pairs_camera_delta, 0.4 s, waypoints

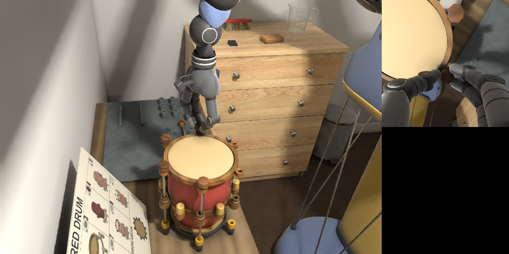R 26 -10 883, -3 81 58, -56 -50 66, 16, tips 0 -19 176, 15 17 177, -15 21 178. Base. Camera 782, 3 -81 -58

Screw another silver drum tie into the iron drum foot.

position x=-3 y=+1 z=+1 rotation rx=-1.2 ry=+38.5 rz=+27.3 grip=-15 thumb thumb_x=+0 thumb_y=+8 thumb_z=-3 index index_x=+0 index_y=-4 index_z=-1 middle middle_x=+0 middle_y=-11 middle_z=-3 | base forward=+0 left=+0 turn_left=+0.0
